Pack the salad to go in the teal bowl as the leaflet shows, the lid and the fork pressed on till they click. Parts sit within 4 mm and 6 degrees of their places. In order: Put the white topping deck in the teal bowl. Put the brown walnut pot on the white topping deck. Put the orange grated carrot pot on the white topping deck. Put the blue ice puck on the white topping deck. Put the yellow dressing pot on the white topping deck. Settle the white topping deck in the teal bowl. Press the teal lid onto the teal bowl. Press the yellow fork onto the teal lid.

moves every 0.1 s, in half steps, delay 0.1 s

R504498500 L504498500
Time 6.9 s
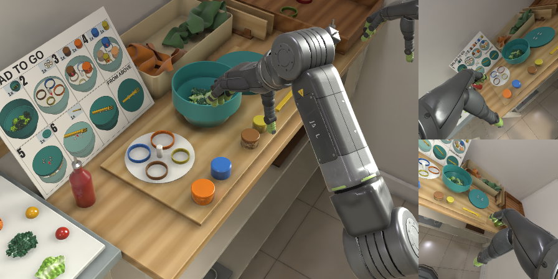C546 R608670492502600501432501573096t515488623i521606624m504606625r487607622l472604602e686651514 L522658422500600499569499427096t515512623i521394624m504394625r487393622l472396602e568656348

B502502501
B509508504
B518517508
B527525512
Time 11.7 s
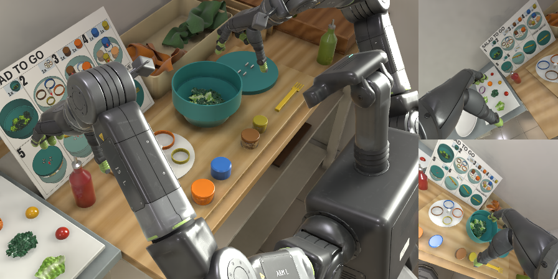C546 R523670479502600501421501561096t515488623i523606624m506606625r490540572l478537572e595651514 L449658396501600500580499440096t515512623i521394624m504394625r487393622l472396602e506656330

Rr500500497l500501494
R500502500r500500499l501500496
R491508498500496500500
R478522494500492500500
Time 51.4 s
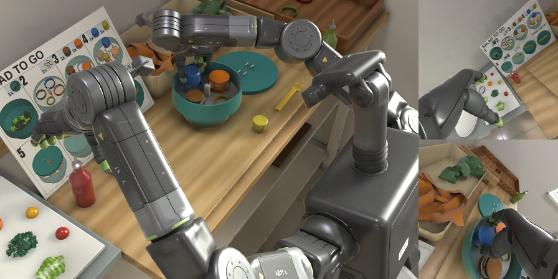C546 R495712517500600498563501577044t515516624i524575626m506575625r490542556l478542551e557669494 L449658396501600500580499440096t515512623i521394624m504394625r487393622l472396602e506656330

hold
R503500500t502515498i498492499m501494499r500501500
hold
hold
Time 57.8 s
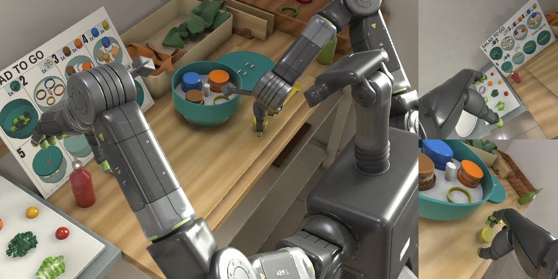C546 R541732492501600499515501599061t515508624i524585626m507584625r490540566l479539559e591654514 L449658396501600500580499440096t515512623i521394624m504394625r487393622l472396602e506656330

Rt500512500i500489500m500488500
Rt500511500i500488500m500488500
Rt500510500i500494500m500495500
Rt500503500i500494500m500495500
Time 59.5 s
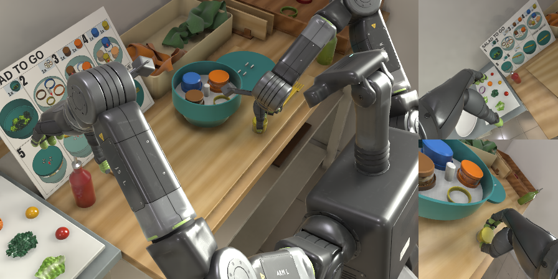C546 R541732492501600499515501599032t515522624i523569626m506569625r491540558l479540553e591654514 L449658396501600500580499440096t515512623i521394624m504394625r487393622l472396602e506656330

R504446501r499501499l500501499
R503424500
R500406500e532472483
R496400502500504500500r500501499e526472477
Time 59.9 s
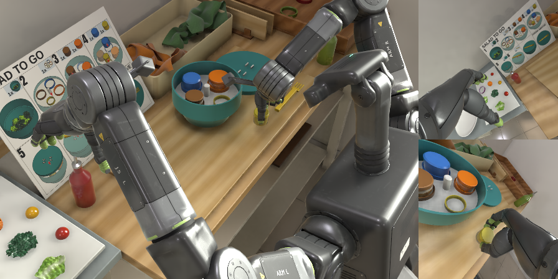C546 R541722492501600499515501599032t515522624i523569626m506569625r490541557l479542551e595651513 L449658396501600500580499440096t515512623i521394624m504394625r487393622l472396602e506656330

R478408510500512500500e504478474
R460424518500520500500e478486470
R443450524500528500500
R435476525500534500500
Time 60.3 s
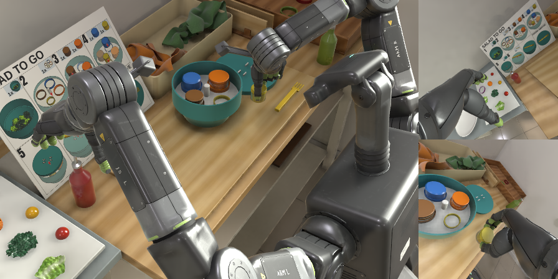C546 R536704494501600499523501597032t515522624i523569626m506569625r490542556l478542551e597646508 L449658395501600500580499440096t515512623i521394624m504394625r487393622l472396602e506656330

R431496527501536501500
R435508525501536501500
R447526520501530501500
R460540515501522501500
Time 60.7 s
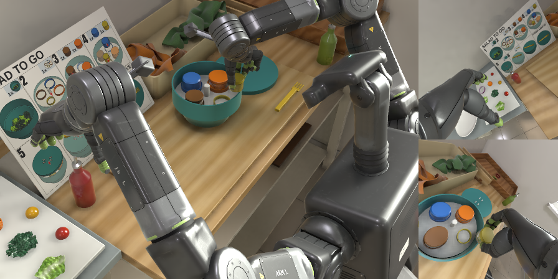C546 R522702498501600498546501589032t515522624i523569626m506569625r490542556l478542551e583649503 L449658396501600499580499440096t515512623i521394624m504394625r487393622l472396602e506656330

R475542510501512501500
R489534506500506500500
R499524501e491506498
R503514500
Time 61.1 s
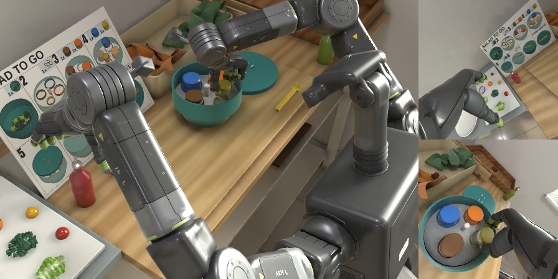C546 R516710500502600498556500583032t515522624i523569626m506569625r490542556l478542551e575654502 L449658396501600499580499440096t515512623i521394624m504394625r487393622l472396602e506656330

hold
R504500501
hold
hold
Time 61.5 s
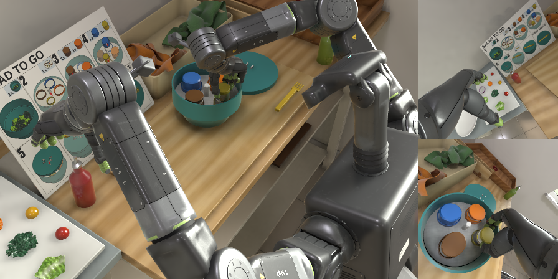C546 R516712500502600498556500583032t515522624i523569626m506569625r490542556l478542551e575654501 L449658395501600500580499440096t515512623i521394624m504394625r487393622l472396602e506656330

hold
R504504501
R506512503
R504518501
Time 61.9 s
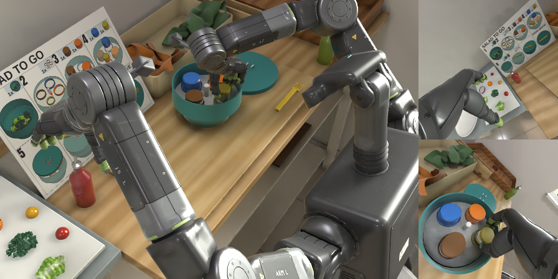C546 R516713501501600498556501583032t515522624i523569626m506569625r490542556l478542551e575654502 L449658395501600500580499440096t515512623i521394624m504394625r487393622l472396602e506656330

R503518500
R503514500
R503510500
hold
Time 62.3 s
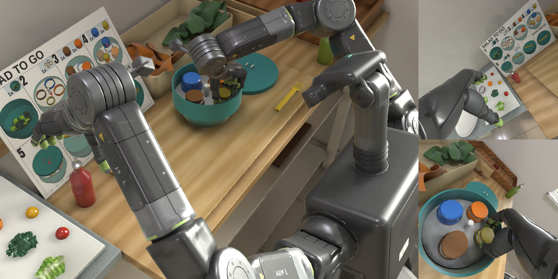C546 R516717501502600498556500583032t515522624i523569626m506569625r490542556l478542551e574656503 L449658396501600500580499440096t515512623i521394624m504394625r487393622l472396602e506656330

hold
hold
Rt500507499i500496499m500497499
Rt501500500i500499500m500499500
Rt500499500i500501500m500501500
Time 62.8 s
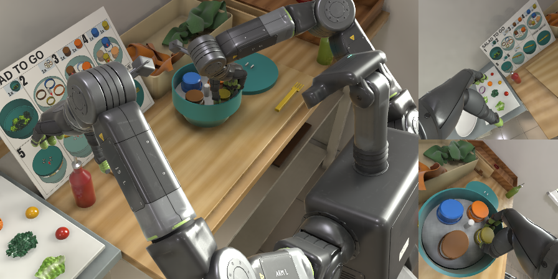C546 R516717501502600498556501583033t515521624i524570626m506569625r490542556l478542551e574656503 L449658396501600500580499440096t515512623i521394624m504394625r487393622l472396602e506656330

Rt500499500i500502500m500502500
Rt500499500i500503500m500503500
Rt500498500i500503500m500503500
Rt500493500i500508500m500508500r500500503l500498502
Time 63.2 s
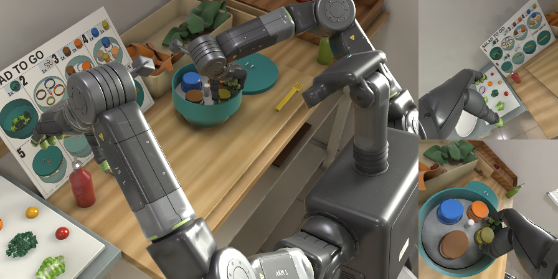C546 R516717501502600498556501583038t515520624i524572626m506572625r490542556l478542551e574656503 L449658396501600500580499440096t515512623i521394624m504394625r487393622l472396602e506656330

Rt500494500r500499504l501497503
Rt500497500r500497505l500498505
Rr500499505
Rr500500504
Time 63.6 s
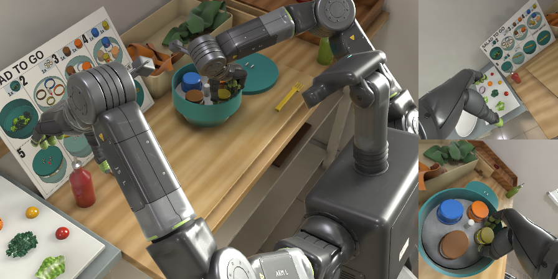C546 R516717501502600498556501583050t515514624i524579626m506579625r490540561l479539555e574656503 L449658396501600500580499440096t515512623i521394624m504394625r487393622l472396602e506656330

Rm501500500r500501503l500500502
Rr500500502
Rr500500502l501500502
R504492501
R506482500l500500502
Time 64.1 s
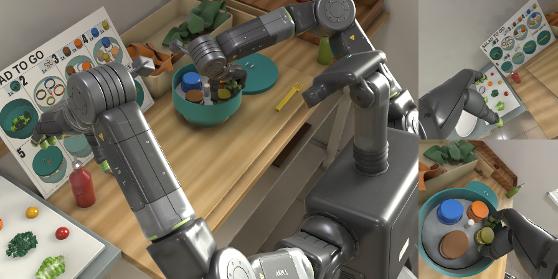C546 R516717501502600498556501583050t515514624i524580626m507579625r490540565l478539558e574656503 L449658396501600500580499440096t515512623i521394624m504394625r487393622l472396602e506656330

R504464501l500500501
R503444503501496501500
R510446519501484501500
R519464544500462500500
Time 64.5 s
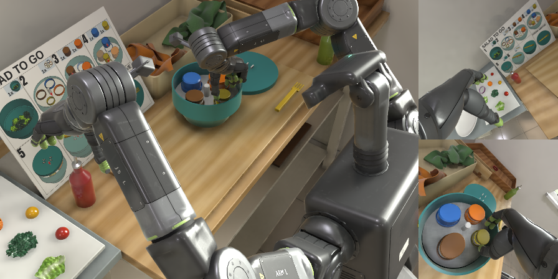C546 R516711501501600499555500584050t515514624i524580626m507579625r490541566l479539559e576654502 L449658396501600500580499440096t515512623i521394624m504394625r487393622l472396602e506656330

R529484566499448501500
R534492576499440501500e584500559
R536496577500440500500e590506559
R535498575500438500500
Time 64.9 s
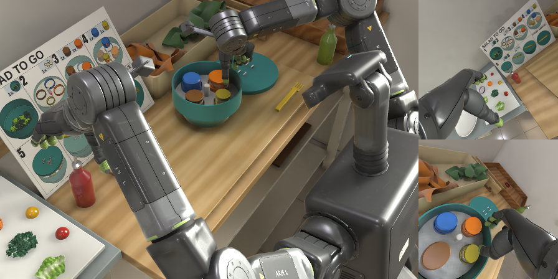C546 R521706513501600499524501597050t515514624i524580626m507579625r490541566l479539559e589653511 L449658396501600500580499440096t515512623i521394624m504394625r487393622l472396602e506656330

R533498575500438500500
R533496575501438501500
R533496577501438501500
R534498579500440500500
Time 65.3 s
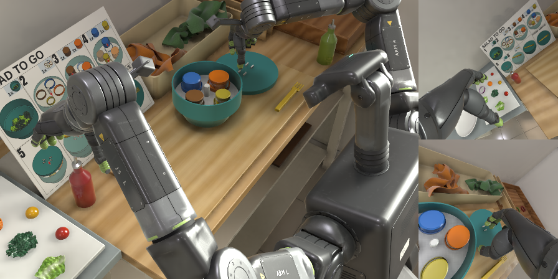C546 R527706530502600499480501598050t515514624i524580626m507579625r490541566l479539559e608658524 L449658395501600500580499440096t515512623i521394624m504394625r487393622l472396602e506656330

R534506579500440500500e583556536
R533516577500438500500e578560532
R531530571501442501500e565562529
R529544561500450503500
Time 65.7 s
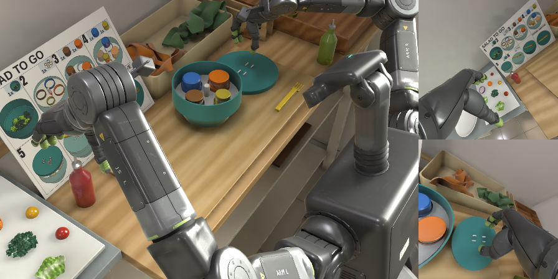C546 R532707546502600500440501580050t515514624i524580626m507579625r490541566l479539559e625670533 L449658396501600499580499440096t515512623i521394624m504394625r487393622l472396602e506656330

R522558544500462500500
R516568530500474500500
R508564518500484500500
R506554508
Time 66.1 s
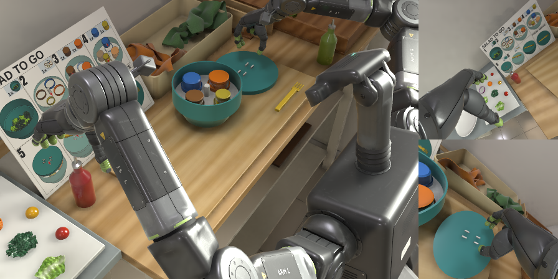C546 R536719557502600500420501559050t515514624i524580626m507579625r490541566l479539559e634681537 L449658396501600499580499440096t515512623i521394624m504394625r487393622l472396602e506655330

R503538500
R503524497501500501500
R503512497
hold
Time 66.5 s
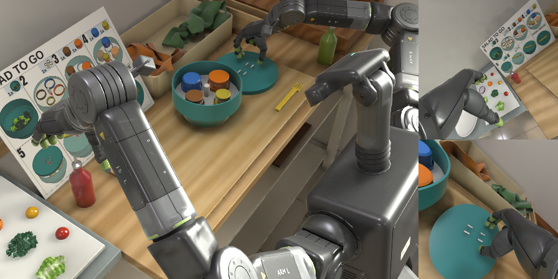C546 R537728558502600500418501557050t515514624i524580626m507579625r490541566l479539559e636686538 L449658396501600499580499440096t515512623i521394624m504394625r487393622l472396602e506655330

hold
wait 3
R500496497
hold
hold
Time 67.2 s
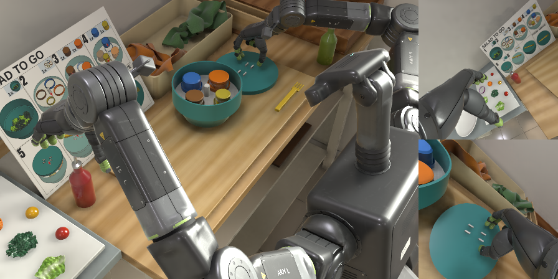C546 R537729558501600501418501557050t515514624i524580626m507579625r490541566l479539559e636686538 L449658396501600499580499440096t515512623i521394624m504394625r487393622l472396602e506655330

hold
Rt500499500i500501500
Rt500494501i498508501m499489495
Rt500484501i495517500m498474480
Rt500478499i494520499m499468462
Rt500480498i494517497m501478459
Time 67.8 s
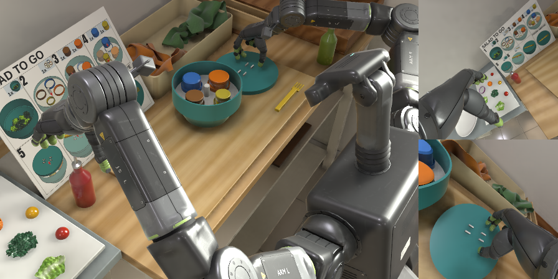C546 R537729558501600501418501557055t515507625i522588627m505566618r490541566l479539559e636686538 L449658396501600499580499440096t515512623i521394624m504394625r487393622l472396602e506655330

Rm501491471
Rm501499488
Ri499502499m500499495
hold
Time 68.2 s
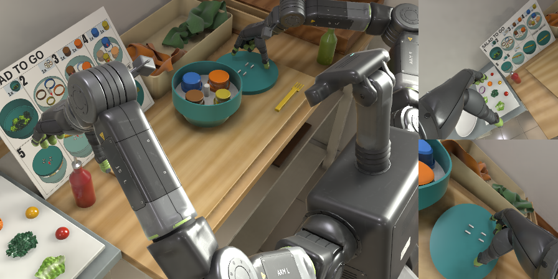C546 R537729558501600501418501557071t515488623i516604624m506544576r490541566l479539559e636686538 L449658396501600499580499440096t515512623i521394624m504394625r487393622l472396602e506655330

hold
hold
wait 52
R501486499
R500470497
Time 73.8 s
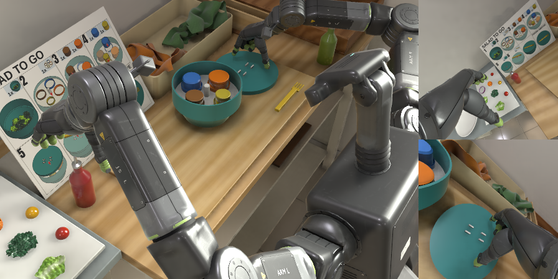C546 R537729558501600501418501557070t515488623i515603625m506543574r490541566l479539559e636686538 L449658396501600499580499440096t515512623i521394624m504394625r487393622l472396602e506655330

R498444493500502500500e491474492
R495424488500504500500e485462489
R484412475500514500500
R472410456500522500500t500507502i499497501
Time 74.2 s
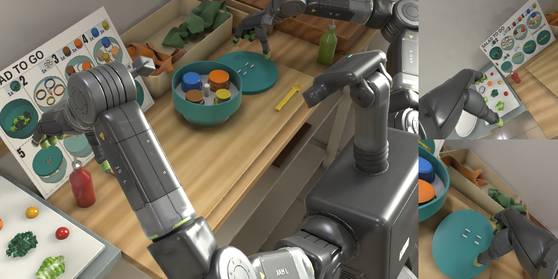C546 R535714555501600500420501560070t515488623i515603625m506543574r490541566l479539559e633679536 L449658396500600499580499440096t515512623i521394624m504394625r487393622l472396602e506656330

R463432440500530500500t500513502i499492501
R454454429500536500500t500515501i500488500
R449476425500538500500t500511500i500490500e427440470
R450488423500538500500t500509499i500491499e422442465
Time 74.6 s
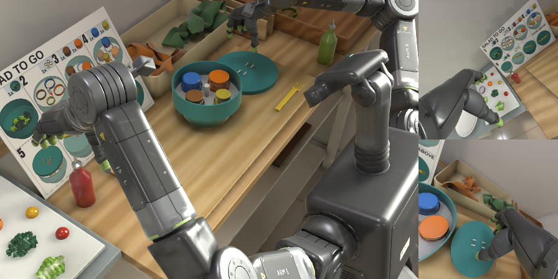C546 R528704543501600500435501576051t515502625i515592626m506543574r490541566l479539559e624670533 L449658396501600499580499440096t515512623i521394624m504394625r487393622l472396602e506656330

R452496425500538500500t500511500i500489500e419450462
R452498425500540500500t500513500i500489500e413456457
R452498428500540500500t500512500i500488500e409462451
R452494430500538500500t500509500i500488500e409468446
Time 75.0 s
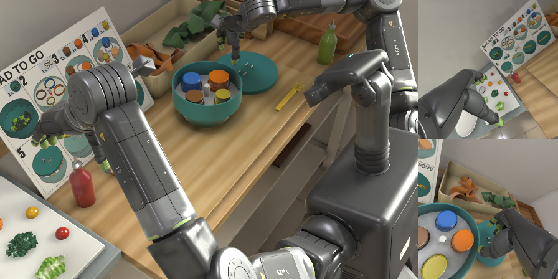C546 R517704527501600500458501591031t515515625i515579625m506543574r490541566l479539559e607659524 L449658396501600499580499440096t515512623i521394624m504394625r487393622l472396602e506656330

R451496426500538500500t500508500i500489500e407474439
R451500429500536500500t500508500i500495500e410482438
R463510448500528500500t500503500i500496500
R481516470499516501500t500499500
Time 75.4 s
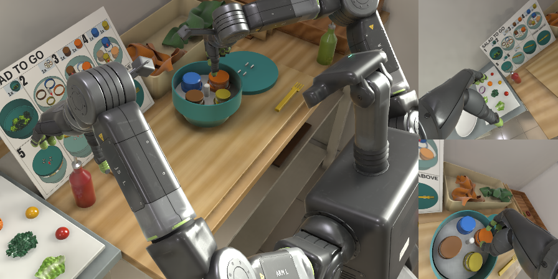C546 R507703512502600500484500599016t515525625i515568626m506543574r490541566l479539559e589653512 L449658395501600500580499440096t515512623i521394624m504394625r487393622l472396602e506656330

R495520490499508501500t501504499i501493499m500501499r500500499
R501514499t500502500i500499500m500501500r500499500
R503508500500500500500t500502500
Rm500500501
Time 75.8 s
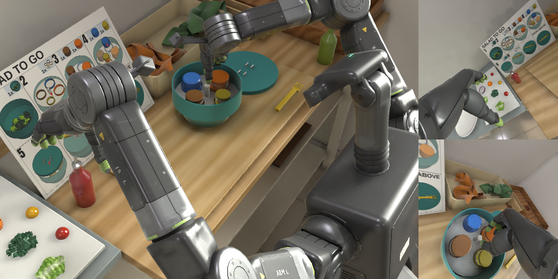C546 R505707510501600499489501599012t515527624i516565625m506544573r490540566l479539559e583654509 L449658396501600499580499440096t515512623i521394624m504394625r487393622l472396602e506655330

hold
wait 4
R504498501
hold
hold
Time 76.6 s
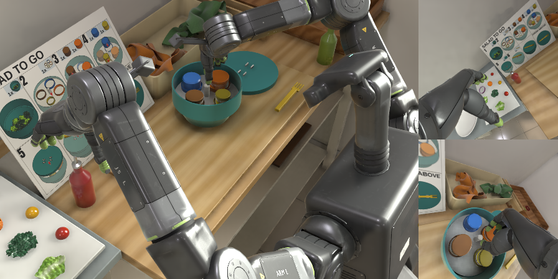C546 R505708510501600499489501599013t515527624i515566626m506544574r490540566l479539559e583654509 L449658396501600500580499440096t515512623i521394624m504394625r487393622l472396602e506656330

hold
R503506500
R503516500
R503526500
R501532501
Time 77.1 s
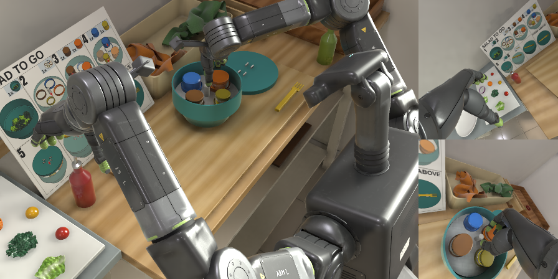C546 R505710510501600499489501599013t515527624i515566626m506544574r490540566l479539559e583655510 L449658396501600500580499440096t515512623i521394624m504394625r487393622l472396602e506656330

R501534501
R503528500
R504520501
R504512501
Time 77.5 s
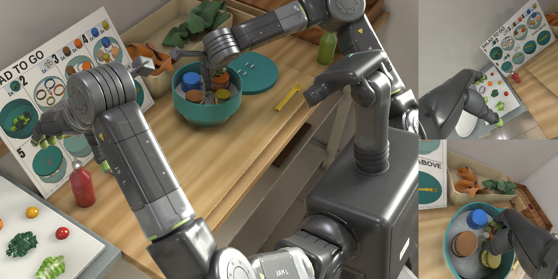C546 R505717510501600499489501599013t515527624i515566626m506544574r490540566l479539559e582657511 L449658396501600500580499440096t515512623i521394624m504394625r487393622l472396602e506656330

hold
hold
hold
Rt500506500i500494500
hold
